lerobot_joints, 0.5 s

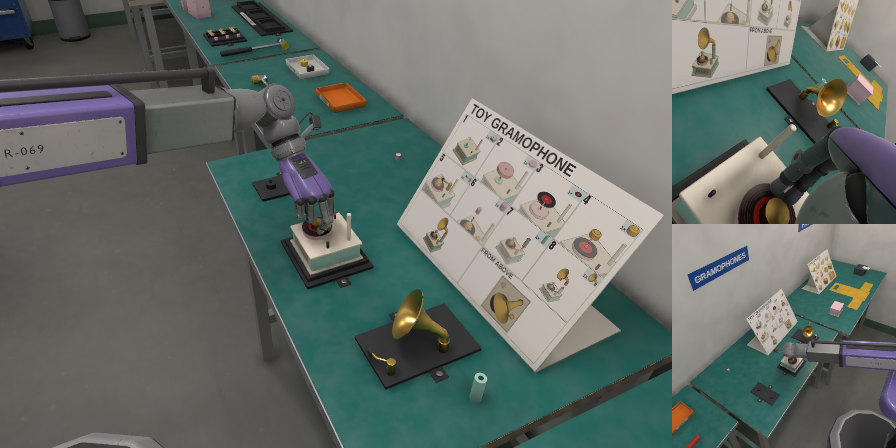R joints -17 78 135 -37 -83 99, 666 69 84, -1 0 -100, 23 -97 0, 29, tips 15 25 122, 23 69 123, 6 70 123, -9 31 77, -18 32 70. Torso joints 712. Base. Camera 375 -658 692, 33 71 -62, 91 -42 -1
{"j1.pos": -16.6, "j2.pos": 78.2, "j3.pos": 134.9, "j4.pos": -36.9, "j5.pos": -82.8, "j6.pos": 99.4, "grip.pos": 31, "thumb_x.pos": 15.1, "thumb_y.pos": 25.4, "thumb_z.pos": 121.8, "index_x.pos": 23.5, "index_y.pos": 69.3, "index_z.pos": 122.8, "middle_x.pos": 6.1, "middle_y.pos": 70.0, "middle_z.pos": 123.3, "ring_x.pos": -8.7, "ring_y.pos": 30.5, "ring_z.pos": 77.2, "little_x.pos": -18.3, "little_y.pos": 32.0, "little_z.pos": 69.7, "t1.pos": 712.0, "forward.pos": 0.0, "left.pos": 0.0, "turn_left.pos": 0.0}

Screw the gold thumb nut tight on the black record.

{"j1.pos": -8.7, "j2.pos": 76.1, "j3.pos": 43.1, "j4.pos": -18.5, "j5.pos": -42.6, "j6.pos": 30.8, "grip.pos": 31, "thumb_x.pos": 14.4, "thumb_y.pos": 25.0, "thumb_z.pos": 121.9, "index_x.pos": 23.5, "index_y.pos": 69.4, "index_z.pos": 122.8, "middle_x.pos": 6.1, "middle_y.pos": 70.1, "middle_z.pos": 123.2, "ring_x.pos": -9.0, "ring_y.pos": 30.7, "ring_z.pos": 77.8, "little_x.pos": -17.5, "little_y.pos": 32.1, "little_z.pos": 70.4, "t1.pos": 712.0, "forward.pos": -0.2, "left.pos": 0.1, "turn_left.pos": 0.0}
